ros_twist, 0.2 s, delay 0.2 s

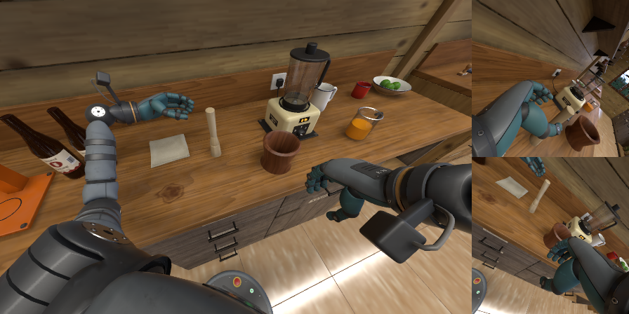R 324 -63 195, 0 0 -100, 74 67 0, 44, tips 15 18 124, 21 76 125, 4 76 125, -12 77 122, -27 79 109. L 457 365 208, 34 -90 -29, -94 -35 -2, 56, tips 15 -11 124, 21 -82 125, 4 -83 125, -12 -83 122, -27 -85 109. Camera 124 35 493, 59 28 -76, 43 -90 0

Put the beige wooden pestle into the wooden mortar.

right_twist: {linear: {x: -0.001, y: -0.009, z: -0.007}, angular: {x: 0.00, y: 0.00, z: 0.02}}
right_gripper: {position: 0.044}
right_thumb: {thumb_x: 0.000, thumb_y: 0.000, thumb_z: 0.000}
right_index: {index_x: 0.000, index_y: 0.000, index_z: 0.000}
right_middle: {middle_x: 0.000, middle_y: 0.000, middle_z: 0.000}
right_ring: {ring_x: 0.000, ring_y: 0.000, ring_z: 0.000}
right_little: {little_x: 0.000, little_y: 0.000, little_z: 0.000}
left_twist: {linear: {x: 0.006, y: -0.012, z: -0.004}, angular: {x: -0.07, y: -0.05, z: 0.01}}
left_gripper: {position: 0.056}
left_thumb: {thumb_x: 0.000, thumb_y: 0.000, thumb_z: 0.000}
left_index: {index_x: 0.000, index_y: 0.000, index_z: 0.000}
left_middle: {middle_x: 0.000, middle_y: 0.000, middle_z: 0.000}
left_ring: {ring_x: 0.000, ring_y: 0.000, ring_z: 0.000}
left_little: {little_x: 0.000, little_y: 0.000, little_z: 0.000}
